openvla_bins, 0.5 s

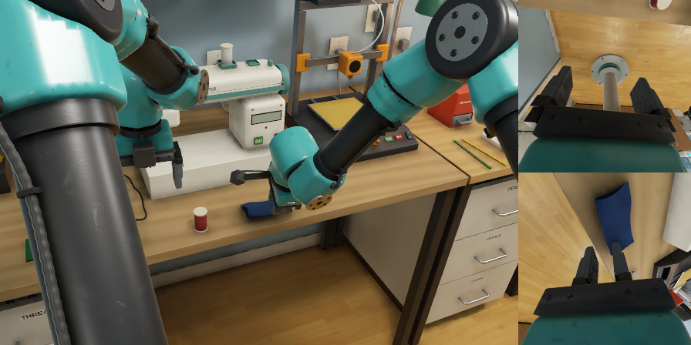R 44 66 1051, -12 54 83, -19 -84 51, 25. L -193 15 823, -3 83 55, 96 -13 26, 94. Camera 699, 3 -83 -56

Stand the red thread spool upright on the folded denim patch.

188 97 121 106 129 125 250 171 154 189 127 129 129 255
